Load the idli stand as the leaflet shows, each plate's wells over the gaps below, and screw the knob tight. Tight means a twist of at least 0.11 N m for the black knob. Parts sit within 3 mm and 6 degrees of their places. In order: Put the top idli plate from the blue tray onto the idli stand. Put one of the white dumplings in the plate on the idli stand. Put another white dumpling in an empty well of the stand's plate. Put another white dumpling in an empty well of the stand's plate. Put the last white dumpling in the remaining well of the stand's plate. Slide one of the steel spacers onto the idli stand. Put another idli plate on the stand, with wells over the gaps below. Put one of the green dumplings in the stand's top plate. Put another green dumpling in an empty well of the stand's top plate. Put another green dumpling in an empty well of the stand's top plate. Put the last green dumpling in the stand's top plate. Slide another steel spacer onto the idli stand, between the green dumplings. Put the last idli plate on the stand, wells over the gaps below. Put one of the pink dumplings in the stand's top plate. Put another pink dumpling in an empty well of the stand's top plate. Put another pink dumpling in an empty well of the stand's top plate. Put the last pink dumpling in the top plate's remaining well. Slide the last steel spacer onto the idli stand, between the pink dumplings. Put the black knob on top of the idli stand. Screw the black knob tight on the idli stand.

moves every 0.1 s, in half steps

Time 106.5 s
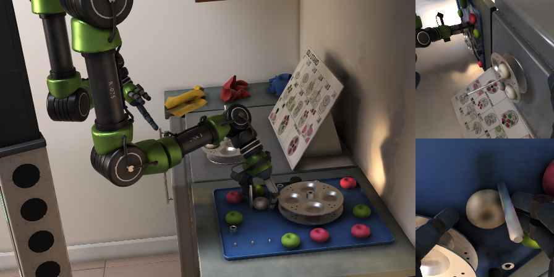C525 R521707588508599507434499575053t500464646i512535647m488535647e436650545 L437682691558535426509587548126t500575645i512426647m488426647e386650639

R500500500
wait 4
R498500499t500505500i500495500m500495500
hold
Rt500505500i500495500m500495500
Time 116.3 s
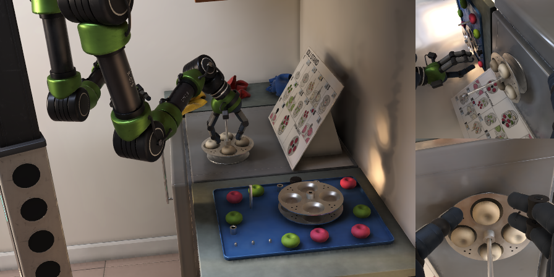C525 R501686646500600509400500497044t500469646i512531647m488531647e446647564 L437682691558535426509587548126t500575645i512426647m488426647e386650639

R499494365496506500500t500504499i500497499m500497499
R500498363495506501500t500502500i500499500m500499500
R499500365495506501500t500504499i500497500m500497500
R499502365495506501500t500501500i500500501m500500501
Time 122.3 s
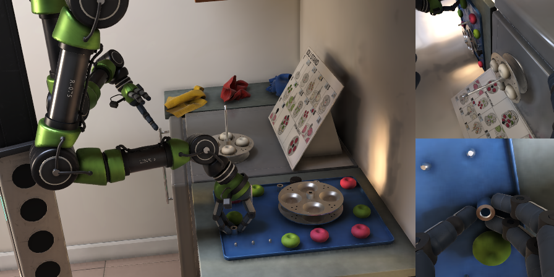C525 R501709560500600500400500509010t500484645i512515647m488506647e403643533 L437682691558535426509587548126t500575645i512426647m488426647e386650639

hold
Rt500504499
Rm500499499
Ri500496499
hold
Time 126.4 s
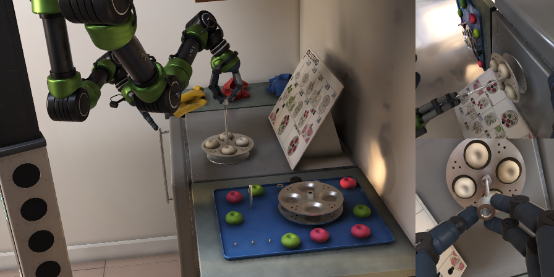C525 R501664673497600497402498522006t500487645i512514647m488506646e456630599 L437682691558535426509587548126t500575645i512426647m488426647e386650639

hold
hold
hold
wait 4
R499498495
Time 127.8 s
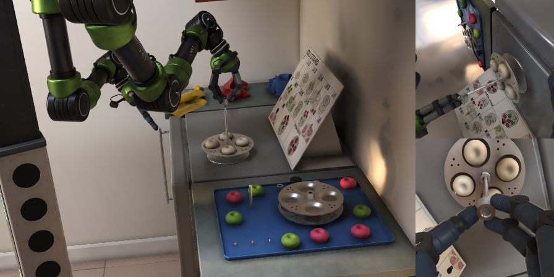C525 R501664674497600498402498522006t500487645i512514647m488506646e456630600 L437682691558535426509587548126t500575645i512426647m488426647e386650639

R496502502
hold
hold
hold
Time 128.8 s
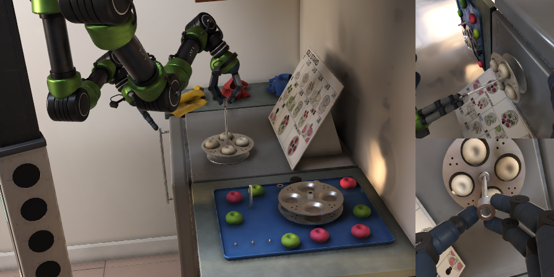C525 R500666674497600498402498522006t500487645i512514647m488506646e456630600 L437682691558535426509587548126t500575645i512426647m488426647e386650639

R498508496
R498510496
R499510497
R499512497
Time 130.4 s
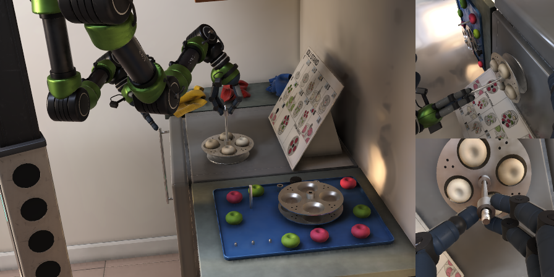C525 R500675674497600498402498522006t500487645i512514647m488506646e456631598 L437682691558535426509587548126t500575645i512426647m488426647e386650639

R498516496
R499516497
R499514497
R499514497
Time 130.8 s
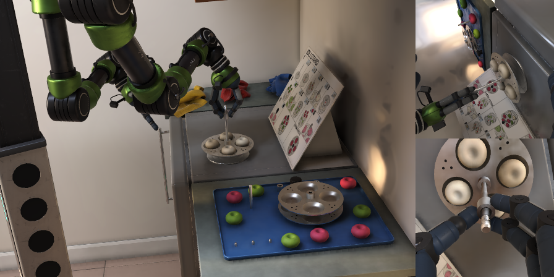C525 R500678674497600498402498522006t500487645i512514647m488506646e456631598 L437682691558535426509587548126t500575645i512426647m488426647e386650639

R499514497t500504498i500494498
R499514497
R499512497
R498512499
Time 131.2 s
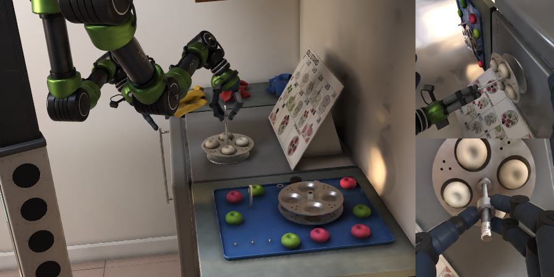C525 R500680674497600498402498522006t500487645i512514647m488506646e456631598 L437682691558535426509587548126t500575645i512426647m488426647e386650639

R498512499
R498514499
R499514497
R499516497
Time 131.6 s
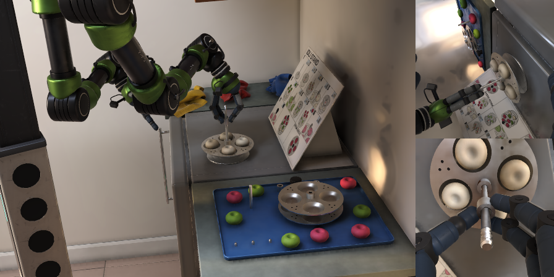C525 R500682675497600498402498522006t500487645i512514647m488505645e455631598 L437682691558535426509587548126t500575645i512426647m488426647e386650639

R499514497
R499514497
R499514497
R499516495
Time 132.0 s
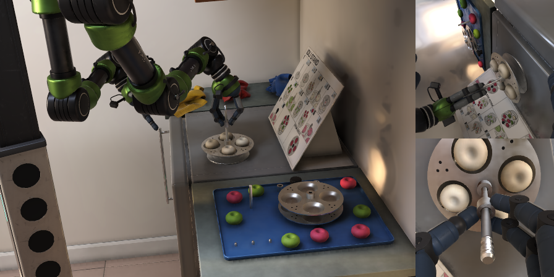C525 R500685675497600498402498522006t500487645i512514647m488505645e455631598 L437682691558535426509587548126t500575645i512426647m488426647e386650639

R499516495
R500514496
R499514497
R499512497
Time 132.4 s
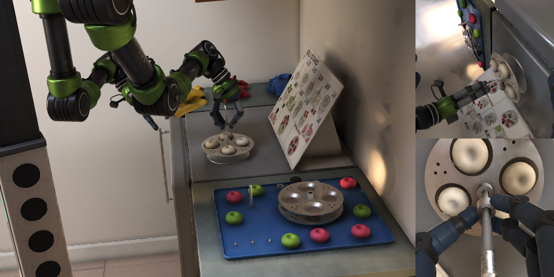C525 R500687674497600498402498522006t500487645i512514647m488505645e455632598 L437682691558535426509587548126t500575645i512426647m488426647e386650639

R499512497
R499512497
R499512497
hold
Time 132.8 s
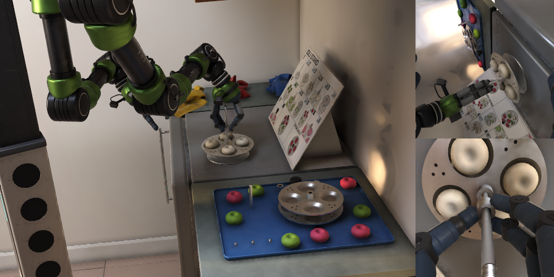C525 R500690674497600498402498522006t500487645i512514647m488505645e455632598 L437682691558535426509587548126t500575645i512426647m488426647e386650639

Rm500498499
hold
hold
Rt500502500i500496499m500499500
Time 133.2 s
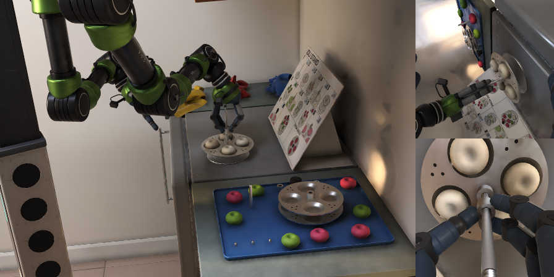C525 R500690674497600498402498522006t500487645i512514647m488505645e455632598 L437682691558535426509587548126t500575645i512426647m488426647e386650639

Rt500501500i500499500m500501500
Rt500499500i500501500m500502500
Rt500498499i500503499m500503500
Rt500496499i500504499m500504500
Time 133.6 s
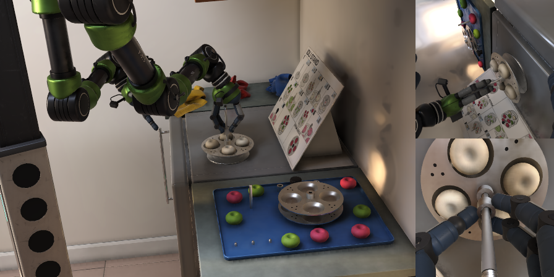C525 R500690674497600498402498522009t500485645i512516647m488506645e455632598 L437682691558535426509587548126t500575645i512426647m488426647e386650639

Rt500493500i500506500m500510501
Rt500491501i500507500m500515501
Rt500494501
Ri500503500
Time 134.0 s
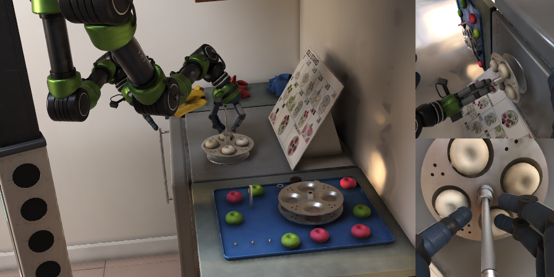C525 R500690674497600498402498522026t500477645i512522646m488519646e455632598 L437682691558535426509587548126t500575645i512426647m488426647e386650639

Rt500499500
Rt500499500m500502500
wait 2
R496498491
R493494480
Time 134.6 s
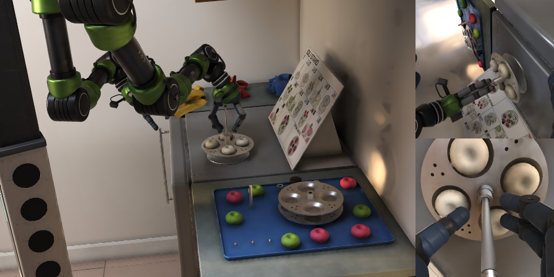C525 R500690674497600498402498522030t500476645i512523646m488523646e455632598 L437682691558535426509587548126t500575645i512426647m488426647e386650639

R490492462
R488486446
R493486430500504500500
R499484423500506500500
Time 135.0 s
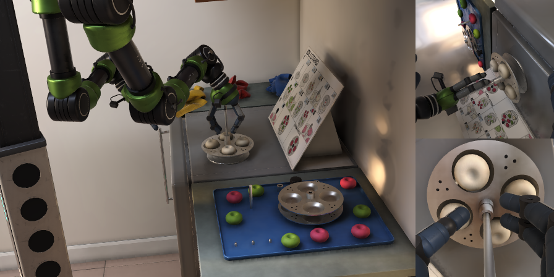C525 R499689668498600498402498522030t500476645i512523646m488523646e453636591 L437682691558535426509587548126t500575645i512426647m488426647e386650639

R512482414500512500500
R524482405500518500500
R538480393501524498500
R549478383501530498500
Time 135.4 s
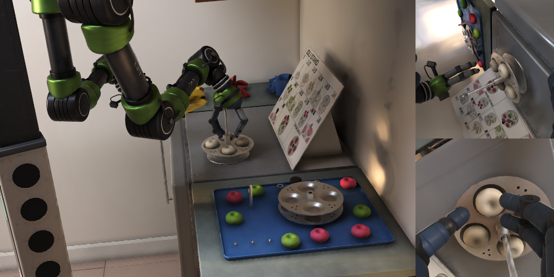C525 R502686654498600499405498530030t500476645i512523646m488523646e452641581 L437682691558535426509587548126t500575645i512426647m488426647e386650639

R558480379499532497500
R565484378498534499500
R573490381498536499500
R581496383498536499500
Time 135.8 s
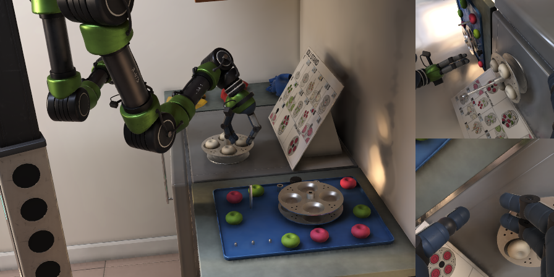C525 R512684635498600499411499546030t500476645i512523646m488523646e453645571 L437682691558535426509587548126t500575645i512426647m488426647e386650639

R584498387499536497500
R585500388499536497500
R584500387499538497500
R585498385499538497500
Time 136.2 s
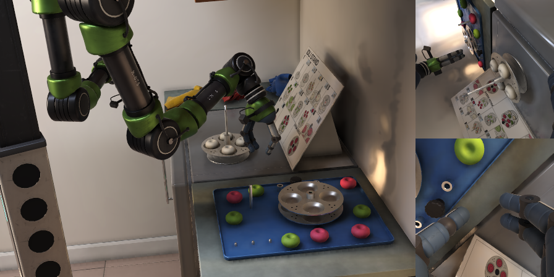C525 R525684618499600500422499563030t500476645i512523646m488523646e456646566 L437682691558535426509587548126t500575645i512426647m488426647e386650639

R585498385499536497500
R584496390499534497500
R578500400501532498500
R569504411501528498500
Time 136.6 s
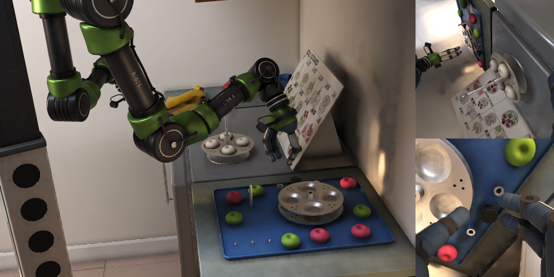C525 R539683601500600500436500577030t500476645i512523646m488523646e460645563 L437682691558535426509587548126t500575645i512426647m488426647e386650639

R558508423498524499500
R550512432498520499500
R546518439498518499500
R543526444499514497500
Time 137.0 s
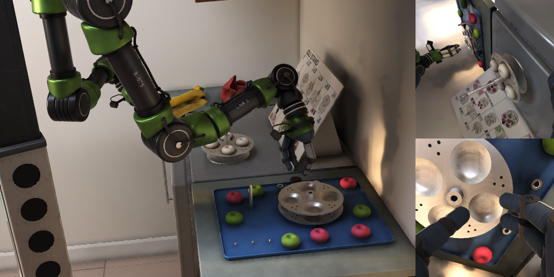C525 R547685590500600500445500584030t500476645i512523646m488523646e464644561 L437682691558535426509587548126t500575645i512426647m488426647e386650639

R535538449499510497500
R527544455
R517542468
R511532478500502500500
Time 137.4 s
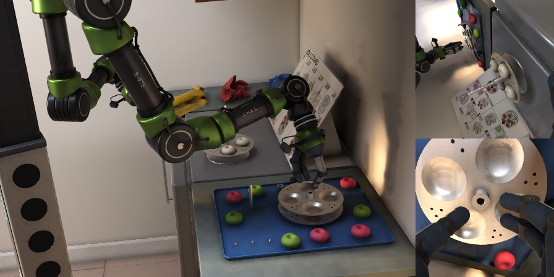C525 R553691583500600500449500586030t500476645i512523646m488523646e466644560 L437682691558535426509587548126t500575645i512426647m488426647e386650639

R505520487
hold
hold
R498500499
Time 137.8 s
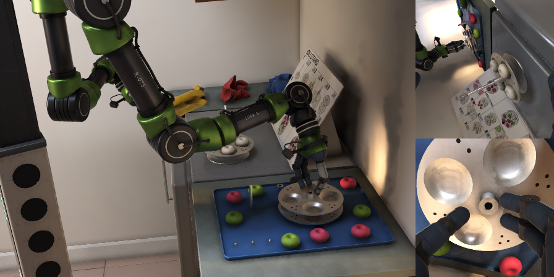C525 R553694581500600500450500586030t500476645i512523646m488523646e467644559 L437682691558535426509587548126t500575645i512426647m488426647e386650639

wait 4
R497498501
hold
hold
R499502502
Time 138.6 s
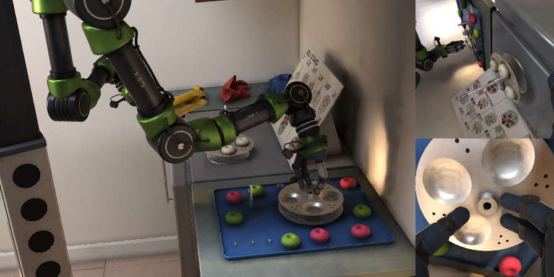C525 R553694582500600500450500586030t500476645i512523646m488523646e466644560 L437682691558535426509587548126t500575645i512426647m488426647e386650639

R499506502
R500508504
R501510503
R499512502
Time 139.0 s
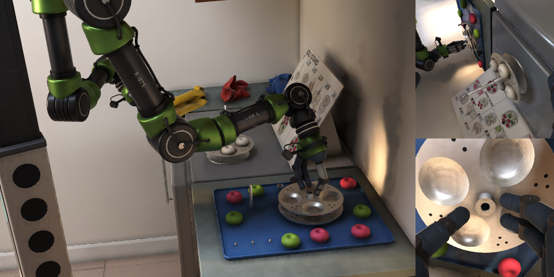C525 R553696582500600500450500586030t500476645i512523646m488523646e467644560 L437682691558535426509587548126t500575645i512426647m488426647e386650639

R499514502
R498514499
R498514499
R499510497
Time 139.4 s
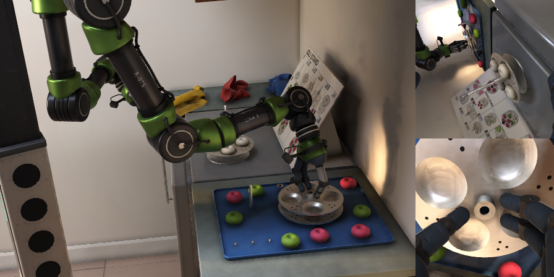C525 R553698582500600500450500586030t500476645i512523646m488523646e467644560 L437682691558535426509587548126t500575645i512426647m488426647e386650639

hold
hold
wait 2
R498502499
R499504497
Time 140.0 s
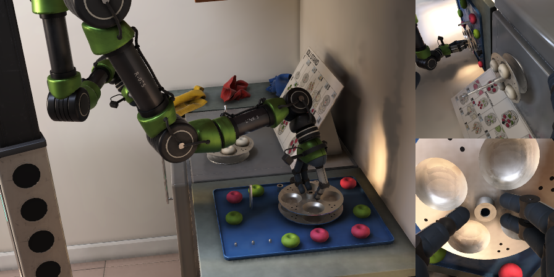C525 R554699582500600500450500586030t500476645i512523646m488523646e467644560 L437682691558535426509587548126t500575645i512426647m488426647e386650639

hold
hold
hold
Rt500501500i500499500m500499500
Rt500505500i500495500m500496500
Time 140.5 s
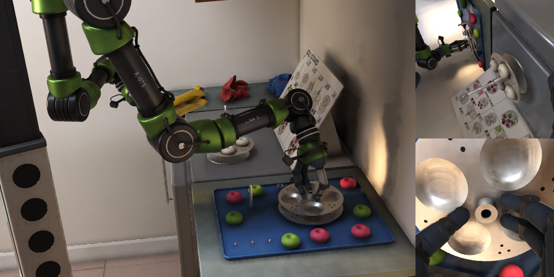C525 R554699582500600500450500586029t500476645i512523646m488523646e467644560 L437682691558535426509587548126t500575645i512426647m488426647e386650639

hold
Rt500505500i500495500m500496500
Rt500505500i500495500m500496500
Rt500505500i500495500m500496500
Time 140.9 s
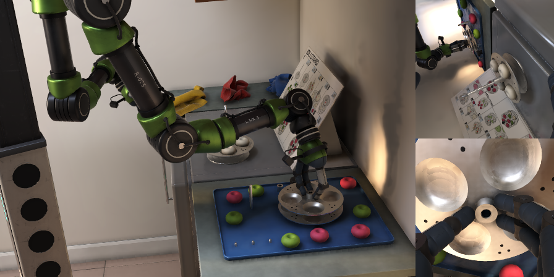C525 R554699582500600500450500586018t500482645i512517647m488518646e467644560 L437682691558535426509587548126t500575645i512426647m488426647e386650639

Rt500505500i500495500m500496500
Rt500499500i500495500m500496500
Rt500499500i500500499m500496501
Ri500500499m500496500
Rm500495500
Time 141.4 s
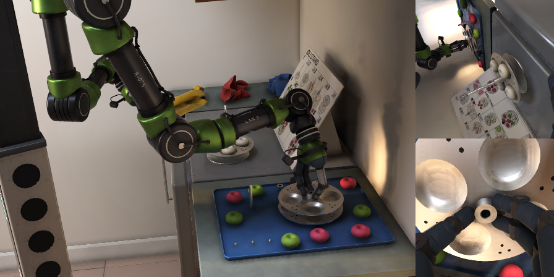C525 R554699582500600500450500586015t500482646i512515646m488513647e467644560 L437682691558535426509587548126t500575645i512426647m488426647e386650639

Rt500501500i500499500m500499500
Rt500505498i500497499m500497499
Rt500508497i500494499m500495498
Ri500495499
Rt500506498m500496498
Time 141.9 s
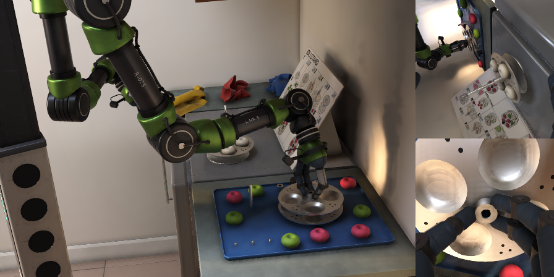C525 R554699582500600500450500586012t500484645i512514647m488512647e467644560 L437682691558535426509587548126t500575645i512426647m488426647e386650639

hold
hold
R498496499
R498492499
